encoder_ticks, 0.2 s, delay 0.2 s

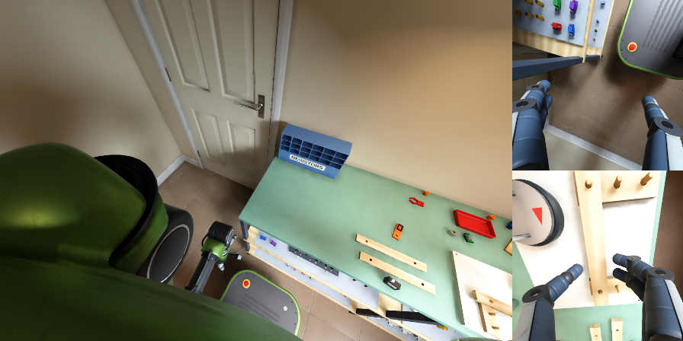R joints 58 40 64 33 -81 122, 470 -748 876, 0 -3 -100, -100 0 0, 42, tips 0 -30 146, 12 29 146, -12 29 146. L joints 9 -38 124 0 -111 0, 204 239 705, 25 4 -97, -95 -15 -26, 126, tips 0 75 145, 12 -74 147, -12 -74 147. Torso joints 579. Base. Camera 98 32 1578, 54 29 -79, 46 -89 0
2713,2499,2778,2423,1128,3438,42,0,-30,146,12,29,146,-12,29,146,2152,1613,3456,2046,791,2044,126,0,75,145,12,-74,147,-12,-74,147,579,0,0,2048

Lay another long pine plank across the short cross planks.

2652,2335,3089,2391,1027,3568,42,0,-30,145,12,30,146,-12,29,146,2150,1613,3456,2047,791,2045,126,0,75,145,12,-74,147,-12,-74,147,579,0,0,2048
